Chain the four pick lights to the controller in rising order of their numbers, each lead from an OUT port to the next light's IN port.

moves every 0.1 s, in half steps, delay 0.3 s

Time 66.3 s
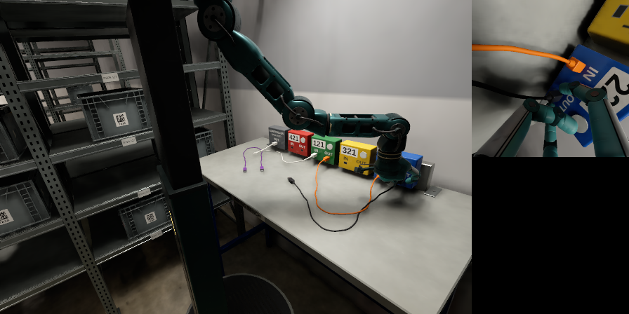C522 R626607422557574537561432541037t500529606i522513652m478513652e541541424

R409486533500470500500
R402500556500462502500
R399510568500458502500
R400510570500456502500
R399510568500456502500
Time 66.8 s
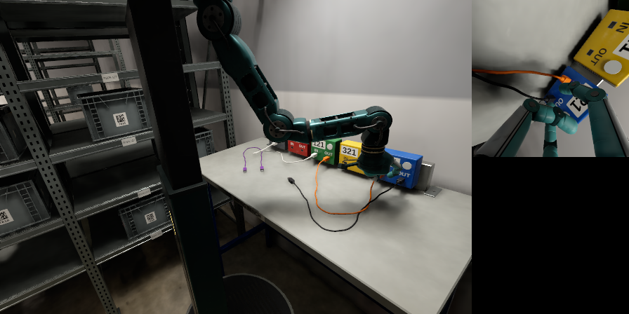C522 R606602427548574547553433552037t500529606i522513652m478513652e524551427

R399510568500456502500
R399510566500458500500
R399510568500458500500
R401510568500456502500
R401510568500456502500
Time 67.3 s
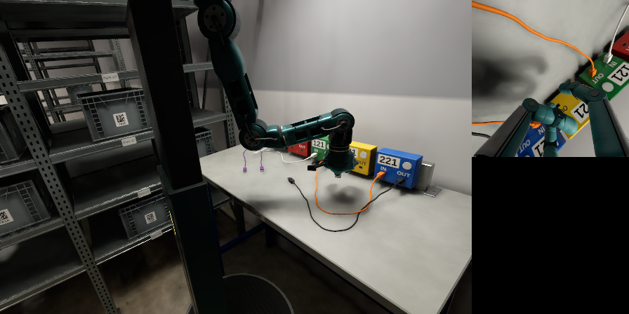C522 R579604445527575560530434569037t500529606i522513652m478513652e504557434

R401510568500456500500
R401510568500458500500
R403508567500460500500
R408508562500462502500
R428506548500468502500
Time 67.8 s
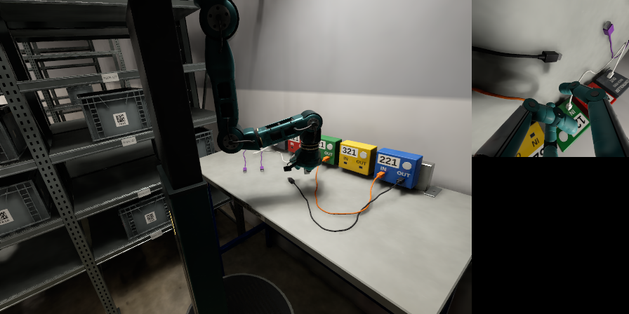C522 R552607463502576564501436576037t500529606i522513652m478513652e486558436

R453504534500478500500
R477502517502490500500
hold
R500500500
hold
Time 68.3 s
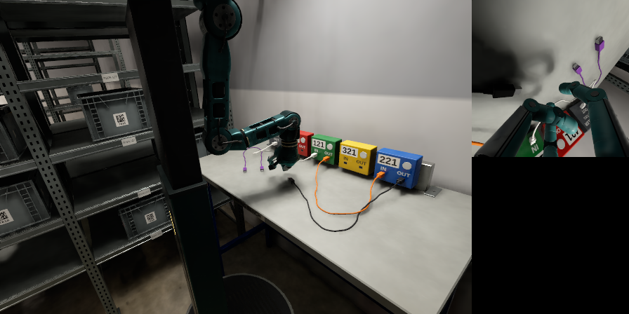C522 R535608473486577562483436575037t500529606i522513652m478513652e478557432

R504500501
R519494507500510500500
R536488513500520500500
R553484517500532500500
R561484519500536500500
R553484517500532500500
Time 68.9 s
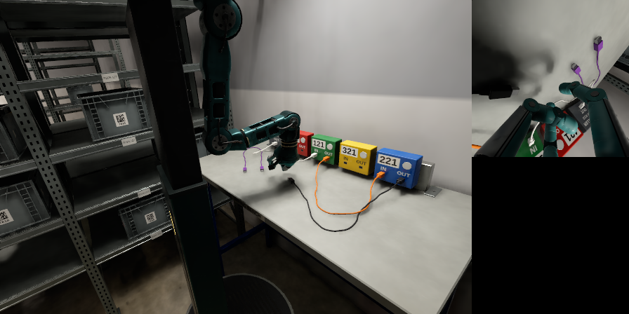C522 R537607474489577563487436576037t500529606i522513652m478513652e479557432

R538488514500522500500
R519494507500512500500
hold
hold
hold
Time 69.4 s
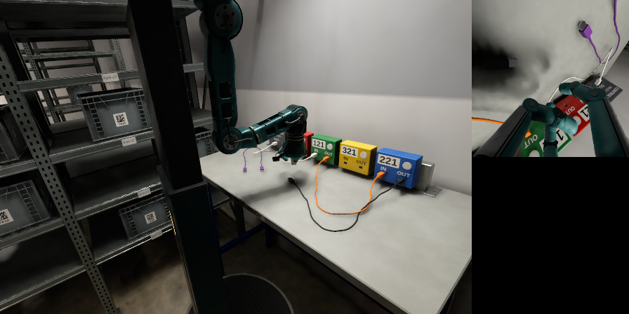C522 R550604479505577564506436576037t500529606i522513652m478513652e487558435

B496500505
B486500519
B472499538
R492496498 B461498553
B456498558
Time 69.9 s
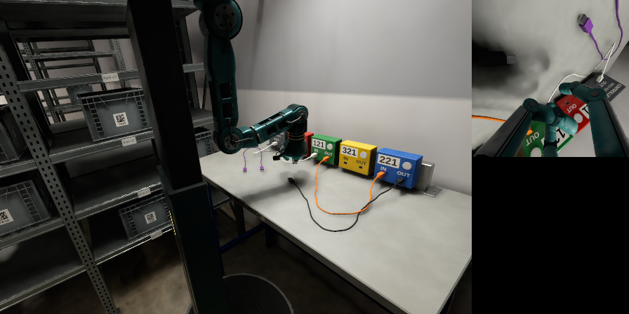C522 R549604479505577564506436576037t500529606i522513652m478513652e485558434

R491496497 B460498553
B470499540
B484500521
hold
R513504506
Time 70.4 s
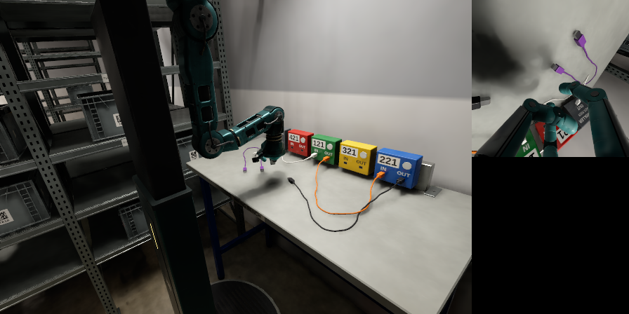C522 R520603482494577564492436576037t500529606i522513652m478513652e466558426

hold
hold
hold
hold
hold
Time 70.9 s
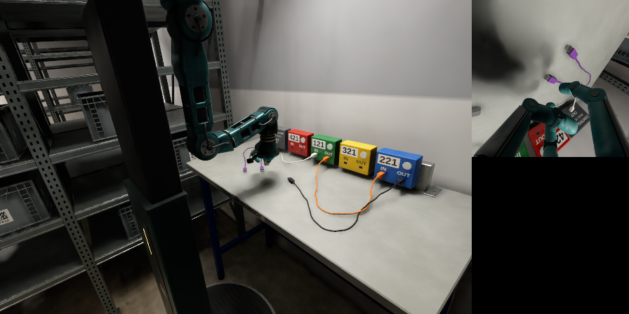C522 R519604482492577564491436576037t500529606i522513652m478513652e466558425

R504502502
hold
hold
R519502476500498500500
R544506450500494500500
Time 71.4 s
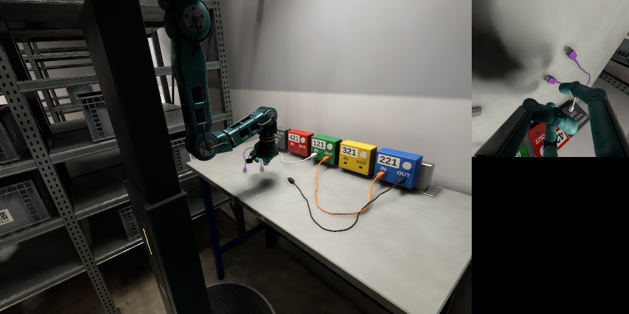C522 R519604482492577564491436576037t500529606i522513652m478513652e466558425

R571510428500490500500
R587512413500488500500
R592514407500488500500
R589514410498488499500
R569510427498490499500
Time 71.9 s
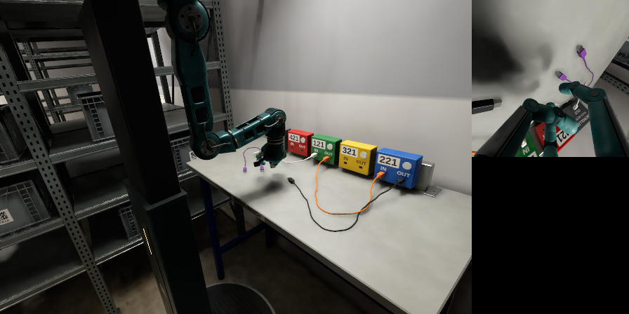C522 R529605471489576564487435575037t500529606i522513652m478513652e473558429

R548506448498494499500
R524504474
hold
R500500500
hold
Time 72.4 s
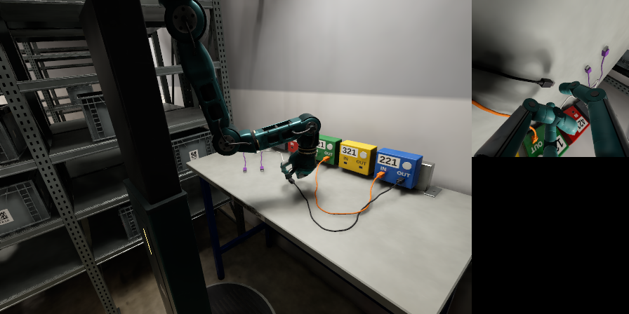C522 R546608453483576563481435573037t500529606i522513652m478513652e487557428

R499502502
R495512511
R489526522498502499500
R489532523
R491532518
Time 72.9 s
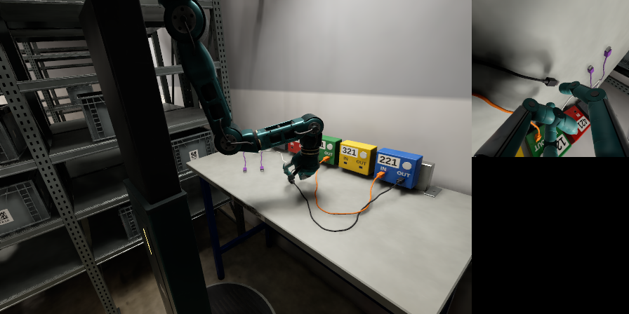C522 R547609452483576562481435574037t500529606i522513652m478513652e487556428

R495530511500502500500
R497524505
R502514501
hold
hold
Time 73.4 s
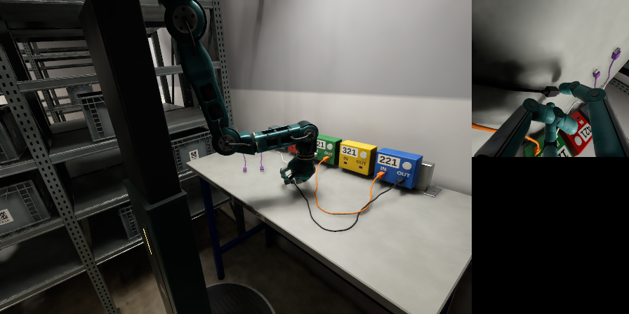C522 R545616457484577562481436575037t500529606i522513652m478513652e485557429

hold
Ri493496501m507496501
Ri486492494m514492494
Ri485491492m515491492
Ri485491491m515491491
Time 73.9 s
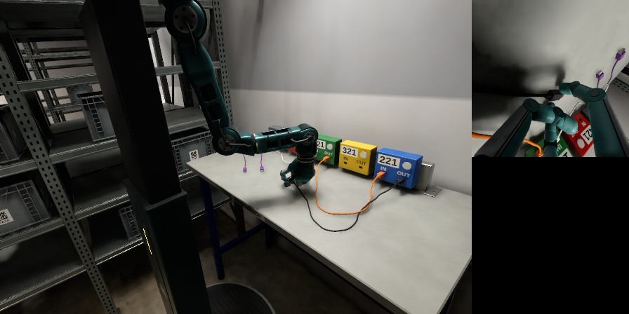C522 R545618457485577562482436575035t500529606i521512652m479512653e485557429

Ri485492491m515492491
hold
hold
Ri486492491
Rt500500499
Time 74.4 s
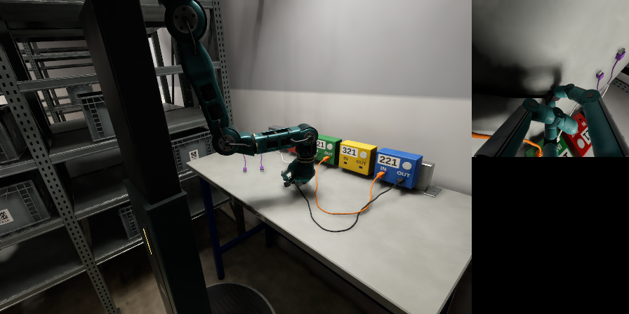C522 R545618457485577562482436575024t500529606i514508649m486508649e485557429

hold
hold
hold
R503474499500502500500
R512448499500510500500
R537440498500530500500
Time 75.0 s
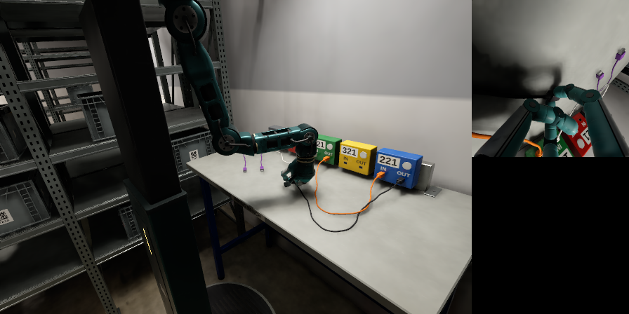C522 R545618457485577562482436575024t500529605i513508649m486508649e485557429

R564450496500552500500
R583466494500568500500
R595482493500576500500
R597490494500578500500
R596490496500578500500
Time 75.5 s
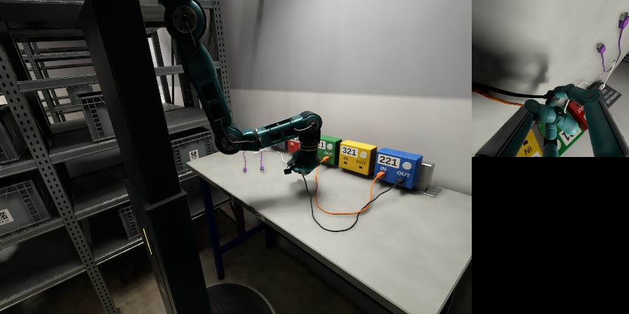C522 R557605456506577563507436577024t500529605i513508649m486508649e490556429

R593490496500576500500
R587490496500572500500
R570492498500556500500
R547494499500540500500
R525498499500520500500
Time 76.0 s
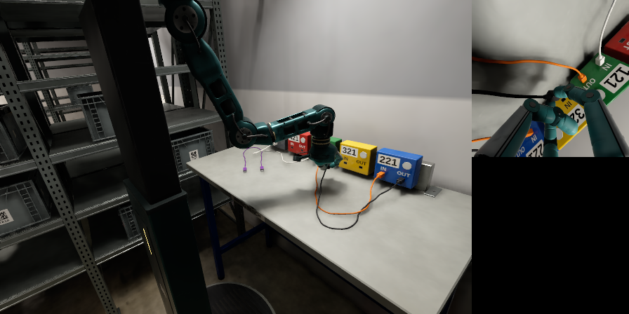C522 R583603454545577545554436555024t500529605i513508649m486508649e501552431

hold
hold
R498498499501500498500
hold
R500500500
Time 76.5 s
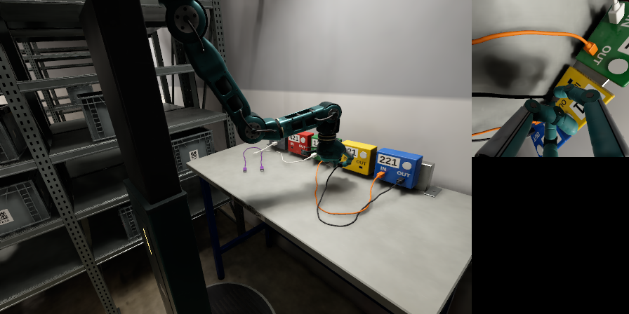C522 R590602454552577537563436544024t500529605i513508649m486508649e506550432

R501502503
R502512514500502500500
R504520529501502498500
R506522534501502498500
R508520533501502498500
